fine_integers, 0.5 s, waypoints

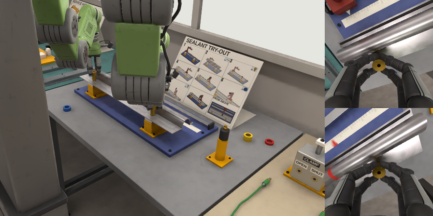R 408 151 130, 0 0 -100, -43 -90 0, 5, tips 19 -10 145, 18 10 145, -18 10 145, -18 -9 145. L 387 550 128, 0 0 -100, -36 -93 0, 1, tips 19 8 144, 18 -9 145, -18 -10 145, -18 11 145. Base. Camera -244 -629 693, 58 65 -49, 76 -65 5
40785,15060,13026,30611,-6868,0,469,1861,-1024,14544,1842,1045,14497,-1842,1016,14472,-1842,-858,14465,38737,54956,12846,30868,-5753,60,79,1909,764,14442,1842,-915,14460,-1842,-998,14466,-1842,1146,14499,0,0,0

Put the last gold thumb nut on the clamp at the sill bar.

40845,15061,13040,23929,-20334,34,0,1780,-257,14198,1942,-220,13994,-1742,-170,13973,-1742,246,14062,38749,54877,12820,24582,-19490,12,0,1808,169,14145,1842,95,14015,-1842,176,13972,-1842,-114,13997,1,10,-1
